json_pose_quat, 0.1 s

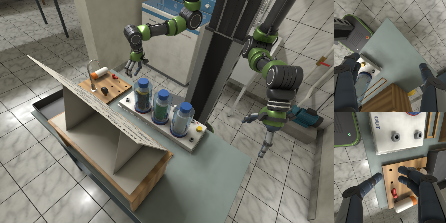R 336 -325 114, 35 0 -94, 94 1 35, 34, tips 0 -26 145, 12 25 147, -12 25 146. L 400 383 252, 0 0 -100, 77 64 0, 126, tips 0 75 145, 12 -73 147, -12 -73 147. Base. Camera 907 275 750, -57 -32 -76, -60 79 12
{"right": {"position": [0.336, -0.325, 0.114], "rotation": [0.125, 0.691, 0.701, 0.124], "gripper": 0.034, "thumb": [0.000, -0.026, 0.145], "index": [0.012, 0.025, 0.147], "middle": [-0.012, 0.025, 0.146]}, "left": {"position": [0.400, 0.383, 0.252], "rotation": [0.000, 0.426, 0.905, -0.001], "gripper": 0.126, "thumb": [0.000, 0.075, 0.145], "index": [0.012, -0.073, 0.147], "middle": [-0.012, -0.073, 0.147]}, "base": [0.000, 0.000, 0.000]}

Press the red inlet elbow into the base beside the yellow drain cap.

{"right": {"position": [0.343, -0.388, 0.103], "rotation": [0.133, 0.693, 0.698, 0.123], "gripper": 0.035, "thumb": [0.000, -0.027, 0.145], "index": [0.012, 0.025, 0.146]}, "left": {"position": [0.400, 0.382, 0.252], "thumb": [0.000, 0.074, 0.145]}}
